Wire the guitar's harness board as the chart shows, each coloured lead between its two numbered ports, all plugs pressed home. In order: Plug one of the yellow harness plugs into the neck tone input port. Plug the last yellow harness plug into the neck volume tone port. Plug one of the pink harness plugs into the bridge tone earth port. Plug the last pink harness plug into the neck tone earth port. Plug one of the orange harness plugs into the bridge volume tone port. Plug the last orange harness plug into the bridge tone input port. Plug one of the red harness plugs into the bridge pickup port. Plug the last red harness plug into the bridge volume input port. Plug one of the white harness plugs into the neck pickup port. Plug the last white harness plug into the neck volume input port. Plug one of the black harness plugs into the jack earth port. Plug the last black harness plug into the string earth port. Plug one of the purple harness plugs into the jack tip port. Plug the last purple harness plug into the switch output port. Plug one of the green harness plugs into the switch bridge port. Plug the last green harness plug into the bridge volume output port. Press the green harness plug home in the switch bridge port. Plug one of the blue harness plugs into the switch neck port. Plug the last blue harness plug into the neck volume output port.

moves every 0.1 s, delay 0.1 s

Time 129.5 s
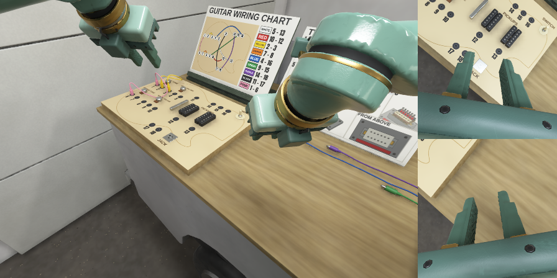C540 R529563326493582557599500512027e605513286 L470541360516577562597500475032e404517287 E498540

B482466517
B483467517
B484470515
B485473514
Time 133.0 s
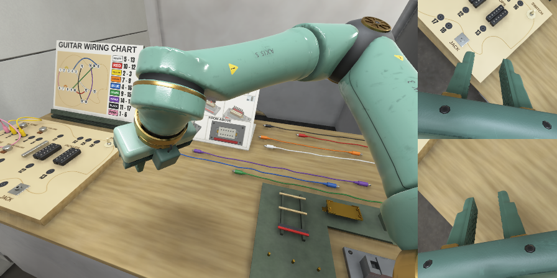C534 R473567325464585539580506560027e559518333 L403543321480577561595500531032e388520223 E465534

R509511507486510502500
R508510507485510502500
R509510506485510502500
R510510506485510503500
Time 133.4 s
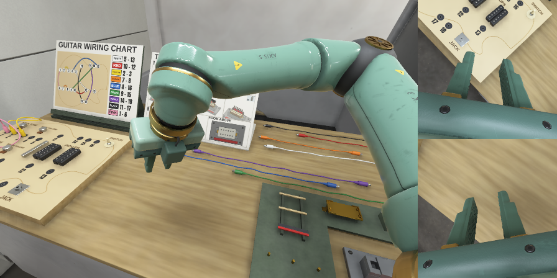C534 R476572328466590526587520545027e565525334 L403543321480577561595500531032e388520223 E465534

R510510507485510503500
R510510507486510503500
R510509507486511503500
R510509507486511503500
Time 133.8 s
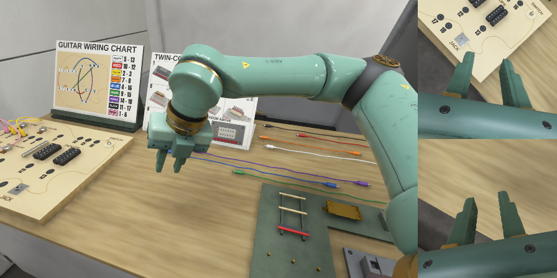C534 R480577331465593511591532525027e571532334 L403543321480577561595500531032e388520223 E465534

R510508507486511503500
R511508508486511503500
R511507509486512503500
R512507509487512503500
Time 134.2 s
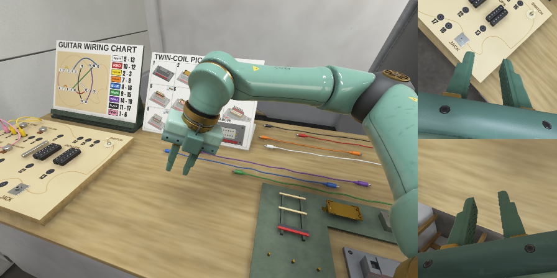C534 R485581335461592497592539502027e578538333 L403543321480577561595500531032e388520223 E465534

R512507509487512503500
R513506510487512504500
R513506511488512504500
R514506511488513503500
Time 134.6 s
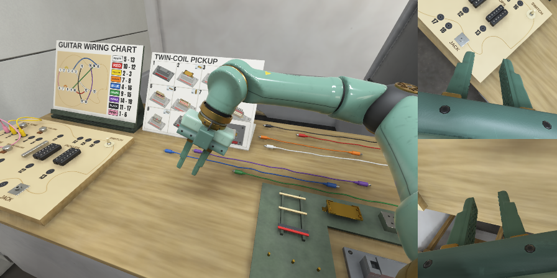C534 R490584339455588486588541477027e585542331 L403543321480577561595500531032e388520223 E465534

R514505511488513503500
R515505512488513504500
R516505513489514504500
R518504513489514504500
